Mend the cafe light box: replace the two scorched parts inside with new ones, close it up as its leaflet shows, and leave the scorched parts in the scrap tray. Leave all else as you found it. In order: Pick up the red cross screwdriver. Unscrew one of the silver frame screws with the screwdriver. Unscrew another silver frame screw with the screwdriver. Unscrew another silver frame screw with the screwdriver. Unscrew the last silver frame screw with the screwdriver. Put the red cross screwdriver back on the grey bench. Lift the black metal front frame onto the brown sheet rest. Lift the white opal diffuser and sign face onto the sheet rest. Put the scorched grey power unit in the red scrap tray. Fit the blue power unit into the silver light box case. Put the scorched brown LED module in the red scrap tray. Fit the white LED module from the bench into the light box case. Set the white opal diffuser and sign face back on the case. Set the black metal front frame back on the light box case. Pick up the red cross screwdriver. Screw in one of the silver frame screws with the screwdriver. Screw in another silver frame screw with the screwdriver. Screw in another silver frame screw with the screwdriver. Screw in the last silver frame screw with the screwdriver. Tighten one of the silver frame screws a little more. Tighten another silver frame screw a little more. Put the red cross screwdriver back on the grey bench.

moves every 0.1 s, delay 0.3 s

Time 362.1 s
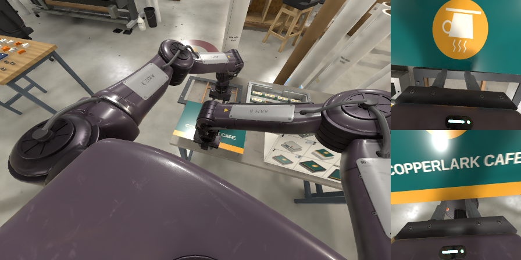C561 R512655314503600509595500470045e568549280 L532655377497600491405500530042e484557334 E532560

R501498501
R501498500 L498498493
R502497498 L499498491
R502497497 L499498490
R501497497 L498497490
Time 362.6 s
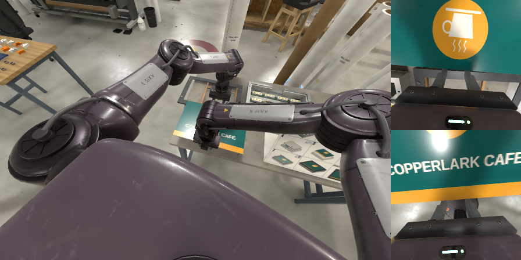C561 R512655314503600509595500470045e568549280 L532655377497600491405500530042e483557335 E532560

R501498497 L498497490
R501498498 L499498491
hold
hold
hold
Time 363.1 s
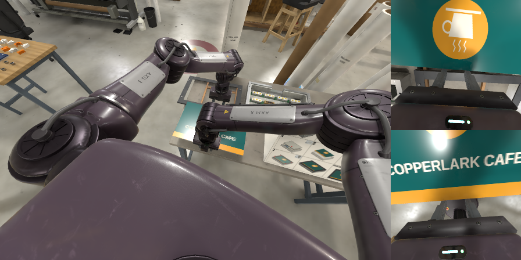C561 R512655312503600509596500470045e569549280 L532655374497600491405500530042e481556336 E532560

R501500501 L498500494
R501506501e500508500 L498507494e505511498
R501514501e501516500 L498516494e506520498
R502520501e500521500 L499522495e507525497
R502523502e500523500 L500523495e508526496
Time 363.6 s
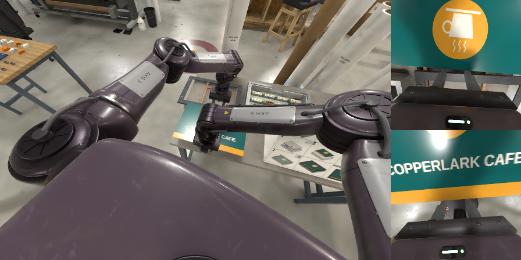C561 R512655311503600509596500470045e569549280 L532655374497600491405500530042e480556336 E532560

R502521502e500522500 L499521495e507525497
R502516502e500518500 L499516495e505521498
R501509501e501513500 L499509494e504516499
R501501501
hold
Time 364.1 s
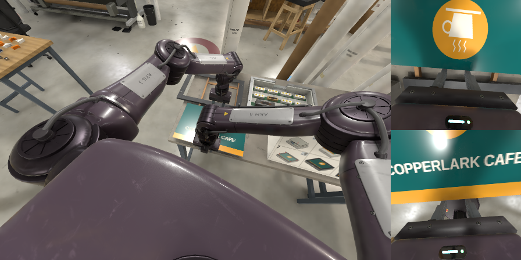C561 R512656311503600509596500471045e569549280 L532656374497600491405500530042e481557336 E532560

hold
hold
L499499495
R502499502 L499500495
R501503502e500505500 L499504495e506508498
R501506502 L499507495
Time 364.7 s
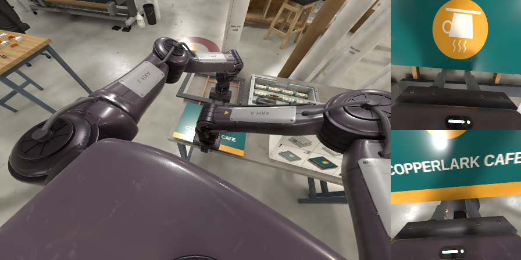C561 R512655311503600509596500470045e569549280 L532655374497600491405500530042e480556336 E532560

R501504501e501507500 L498505495e505510498
R502500502 L499500495
hold
hold
hold
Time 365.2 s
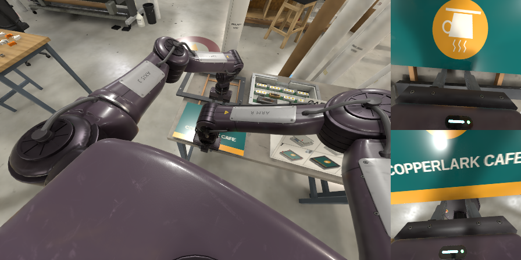C561 R512654311503600509596500470045e569548280 L532655374497600491405500530042e480556336 E532560

R501499501 L499500495
R501500501 L499501495
R501501501
hold
hold
hold
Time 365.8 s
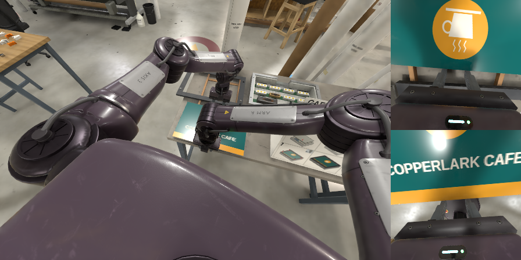C561 R512654312503600509596500470045e569549280 L532655375497600491405500530042e481556336 E532560

R501500500 L499501496
R501500499 L499501497
R501500498 L500500498
R500499497 L500499500
R499499495 L500499501
R499499495 L500499501
R499499495 L500499500
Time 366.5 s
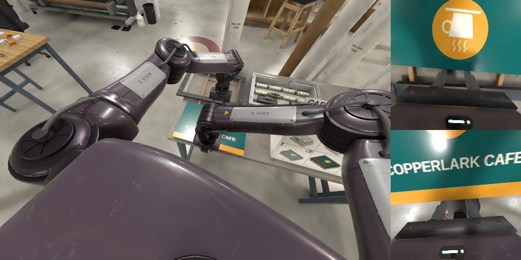C561 R513655311503599510595500470045e569549280 L532655375497599490405500530042e482557335 E532560

L500499500
R500499497
hold
hold
hold
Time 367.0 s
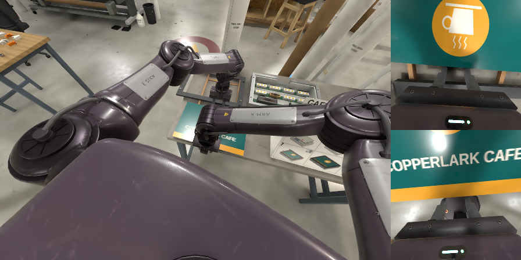C561 R512654310503599510596500470045e569549280 L532655376497599490405500530042e484557334 E532560

hold
hold
R499500498 L499498498
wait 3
R500497498 L499497497
R500490498e500492500 L499490497e504494498
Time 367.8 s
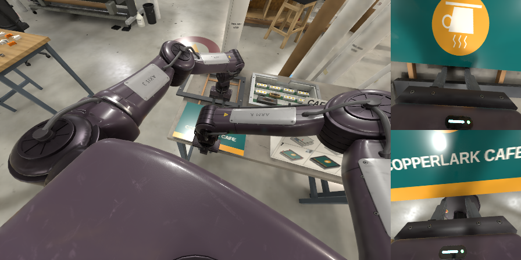C561 R512655310503599510595500470045e569549280 L532655376497599490405500530042e484557334 E532560

R500482499e500484500 L499482498e505485497
R500476499e501479500 L499475498e504480498
R501477498e501480500 L499476496e503482498
R501480498e501481500 L499479496e504484498
R500482499e500483500 L499482497e506486497
R500482499e500483500 L499482498e506486497
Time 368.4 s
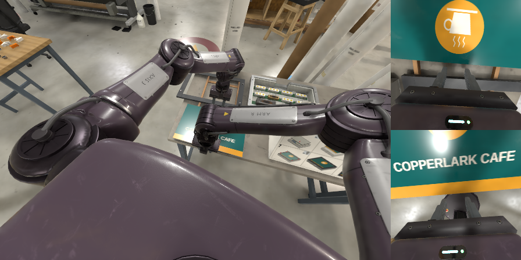C561 R511653310503599510595500470045e569546280 L532653376497599490405500530042e484555335 E532560

R501484499e500484500 L499484497e506486497
R501491498e499489500 L499491497e508491496
L499497497
hold
hold
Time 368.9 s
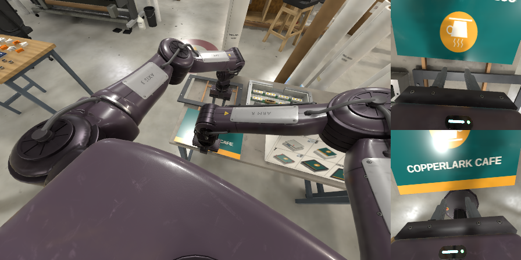C561 R512654310503599510595500470045e569548280 L532654376497599490405500530042e484556335 E532560

hold
R501498499500502500510
R502498499500504500500 L499497497
R504498499500506501500
R507498500500508501500 L498497497
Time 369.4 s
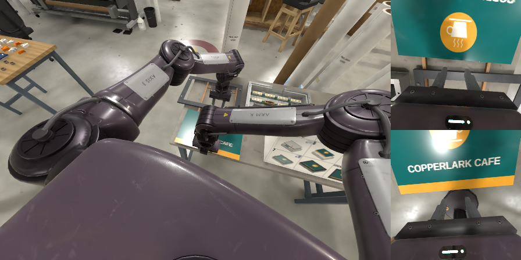C561 R512654309503599510595500469045e569549280 L532655376497599490405500530042e484557334 E532560

R510497501500511500500 L498496497
R511497501500513500500 L499495498
R513497500500515501500 L498494498
R515496500500517501500 L498494497
R515496500500518501500 L498494497
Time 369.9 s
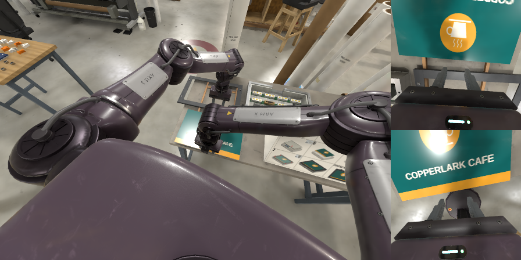C561 R516653311504600509588501453055e572549279 L532654376497599490405500530042e483556335 E532560

R514497501500517501500 L498493498
R514497501500517501500 L498493498
R515496501500518501500 L498494497
R514496501500518501500 L498494497
R515496501500517501500 L498494497
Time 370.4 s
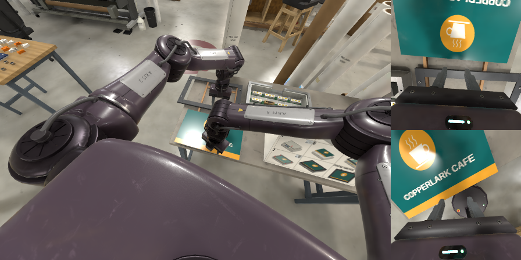C561 R523652312505600507568502427055e579551277 L531651376497599490405500530042e481554336 E532560

R515496501500517501500 L498494497
R514496501500517501500 L498495498
R514496501500517501500 L498494498
R514497501500518501500e508499496 L498494498
R514497501500518501500 L499494498
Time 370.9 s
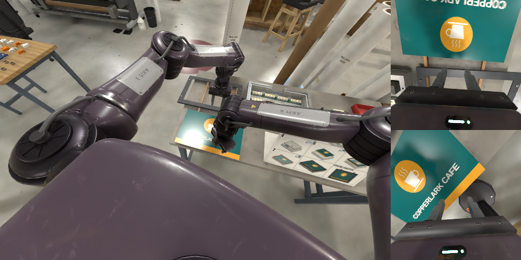C561 R530650313505600506543503410055e585552274 L531648376497599490405500530042e480552337 E532560

R514496501500517501500 L499494497
R515495501500517501500 L499493498
R514496500500517501500e507496496 L498494497
R514496500500517501500e505491497 L498494498
R514496501499518501500 L498494498
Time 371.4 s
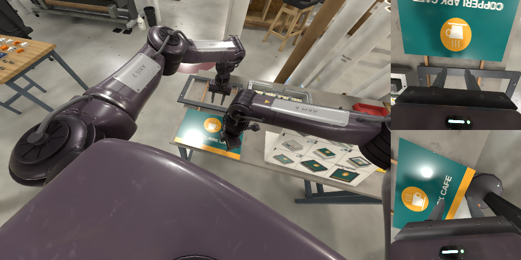C561 R539647315504600504507503400055e590551270 L530644377497599490405500530042e478550337 E532560

R514497502500518501500 L498495498
R514497501500517501500 L498495498
R514496501500517501500 L498493498
R514496501500518501500e507499495 L498493497
R514496501500517501500e505494496 L498493497e504499499
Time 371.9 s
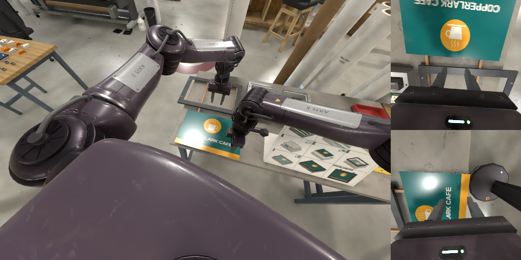C561 R546647316503600502477503403055e594551268 L529644377497599490405500530042e478549337 E532560

R514495501500517501500e504490497 L498494497
R514495501500518501500e503488498 L499493498
R514498500500517501500e503491498 L498496497
R513497501500516501500 L498495498
R511497501500514501500 L498496498
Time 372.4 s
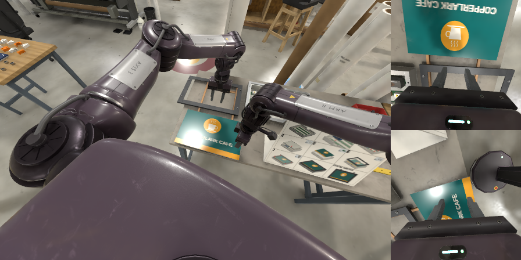C561 R554647317502600501446502416055e598549265 L529642377497599490405500530042e477548338 E532560

R509497501500512501500 L498496498
R507497500500509501500 L498496499
R504498499500506500500 L499497499
R503499499500504500500
R502499499500502500500
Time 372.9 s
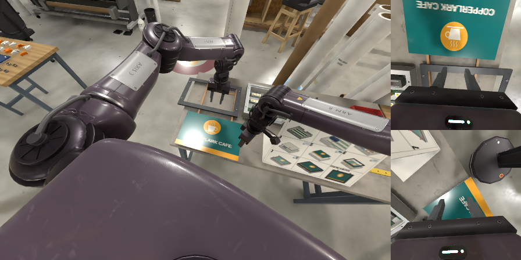C561 R560648319500600500425500434055e600551263 L528642377497599490405500530042e476549338 E532560

hold
hold
B502499503
B507496511
B515491522
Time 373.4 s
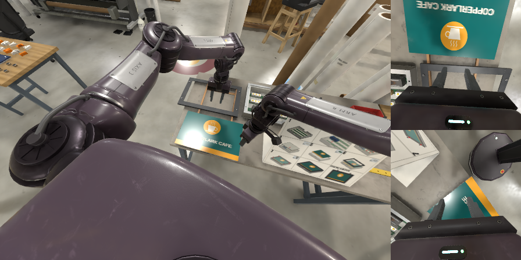C561 R561648319500600500422500438055e601551262 L528642377497599490405500530042e476548338 E532560

L500500499 B523486533
B530483542
B535480550
R500500499 B539478556
B541477559
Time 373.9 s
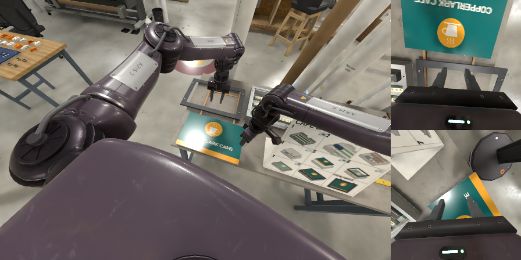C560 R562647320500600500422500438055e603551267 L529641378497599490405500530042e478549339 E532560

B542477559
B540478558
B538479554
B533482548
B527485540
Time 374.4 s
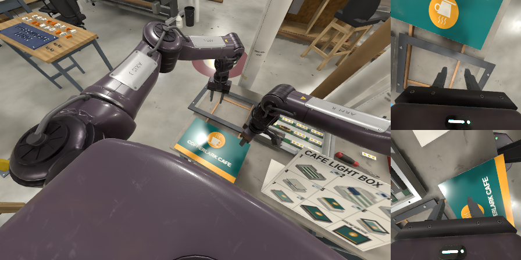C561 R561648319500600500422500438055e601551266 L528642377497599490405500530042e475548339 E532560

B520488530
B513492518
B505496508
B501494502
B502486503
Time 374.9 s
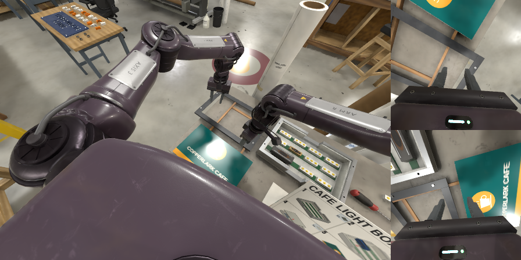C561 R560648318500600500422500438055e600551262 L528642376497599490405500530042e474548337 E532560

B505475506
B507465509
B508456510
B510449512
B511444514
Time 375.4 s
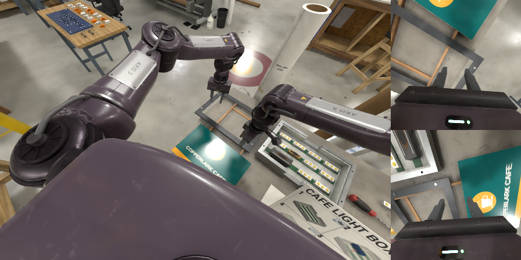C561 R562647319500600500422500438055e606551261 L530641377498599490405501530042e481548336 E532560

B511440515
B511439515
B512439515
B512441515
B511445514
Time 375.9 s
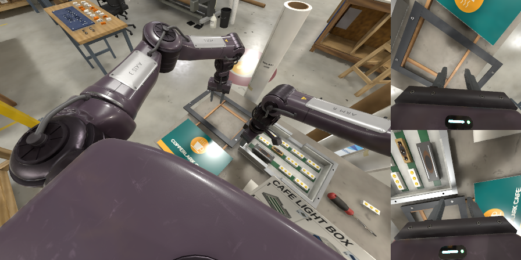C561 R561648319500600500422500438055e601551263 L528642377497599490405500530042e476548338 E532560

B509450512
B508457510
B507466509
B505475506
B502485504
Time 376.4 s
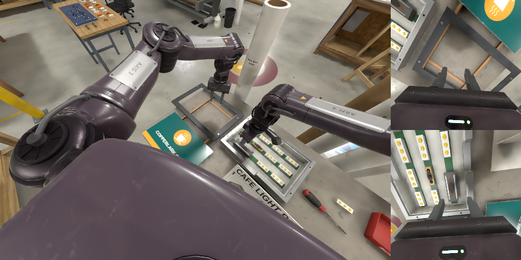C561 R561648319500600500422500438055e601551262 L528642377497599490405500530042e476548337 E532560

hold
hold
hold
hold
hold
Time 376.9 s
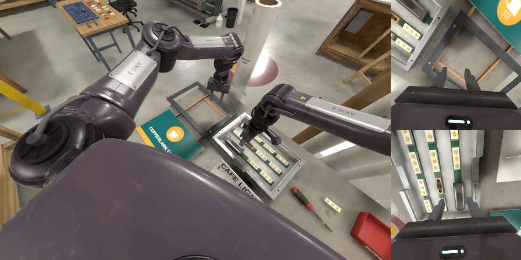C561 R560648319500600500422500438055e599551263 L527642377497599490405500530042e474548338 E532560

hold
hold
hold
hold
hold
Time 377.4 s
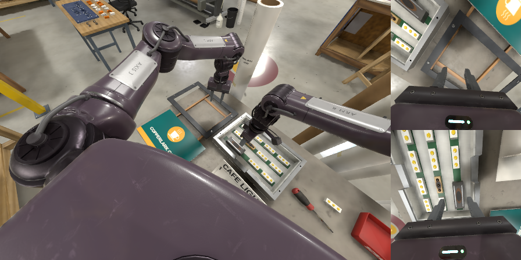C561 R561648319500600500422500438055e600551262 L528642377497599490405500530042e476548338 E532560

E489500
E463498
E430496
E399494
E379493
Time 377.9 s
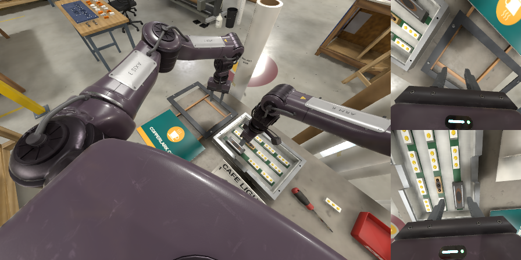C561 R559648320500600500423500436055e600551265 L525642378497599490404500528042e474548337 E530560

E373493
E384493
E410494
E445496
hold
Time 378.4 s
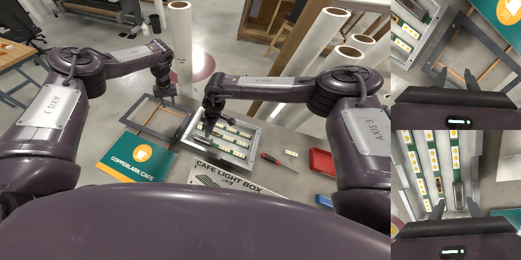C559 R497648338500600500476500403055e562551318 L435642364504599490406500465042e418549301 E494558

hold
hold
hold
hold
hold
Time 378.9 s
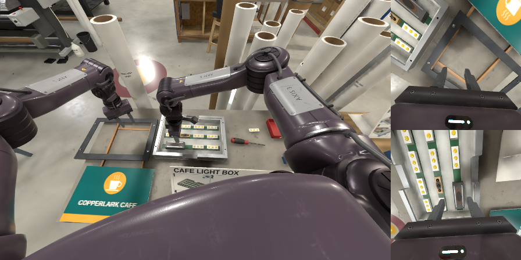C558 R477648335500600500495500400055e545552328 L411642349505599491414500448042e406549284 E483557

R490516495500500500494
R480532492
R483539493500499500500
R491537497500499500504
R498524498
hold
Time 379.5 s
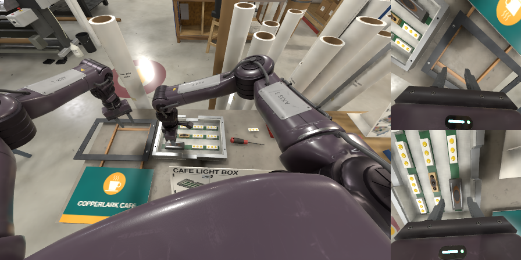C558 R471660334500600500496500400048e537559326 L411642349505599491414500448042e406549284 E483557

R502499499
hold
hold
hold
hold
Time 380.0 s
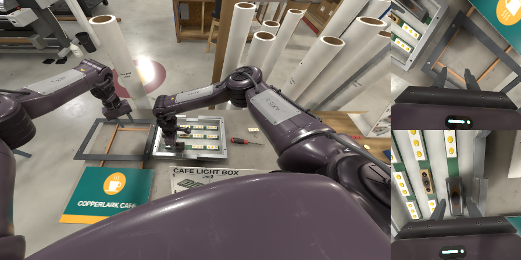C558 R470666333500600500496500400049e535563325 L411642349505599491414500448042e406549284 E483557

hold
hold
R501502499e500506500
R501505500
R502508500
R501509500
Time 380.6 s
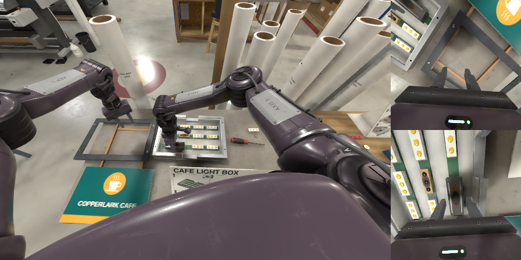C558 R470665333500600500496500400049e536562325 L411641349505599491414500448042e406549284 E483557

R502512499500501500500
R501511499
R501509499
R502506500
hold
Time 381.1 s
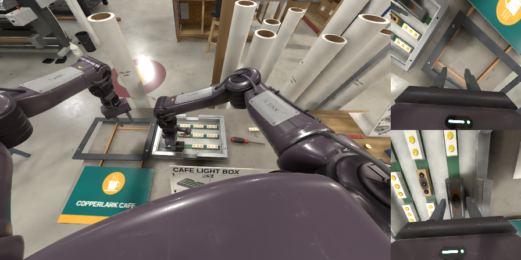C558 R470670334500600499495499400049e535565325 L411640349505599491414500448042e406548284 E483557

hold
hold
R501499499500500501460
R501499499500500501460
R501499499500500500460
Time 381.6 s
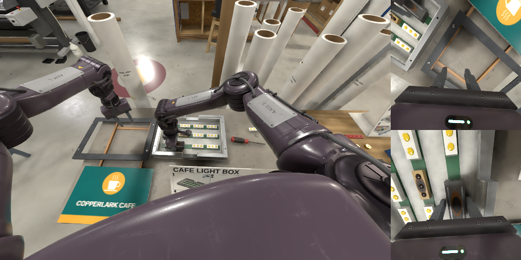C558 R470672334500600500495500400049e534566324 L411640349505599491414500448042e406548284 E483557

hold
hold
R501499501501500500490
R501499501501500500490
R501499500501500500490
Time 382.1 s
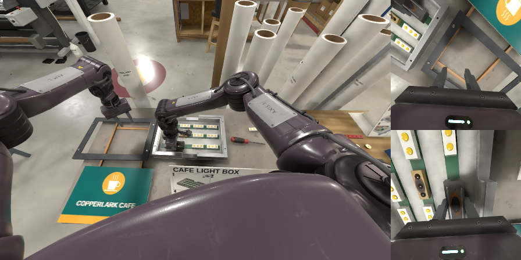C558 R470672334500600499495499400040e535566325 L411640349505599491414500448042e406548284 E483557

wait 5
R501498500
R501497500
R501495500
R502494500
R502494499
R501495499 L502499498
R501495499
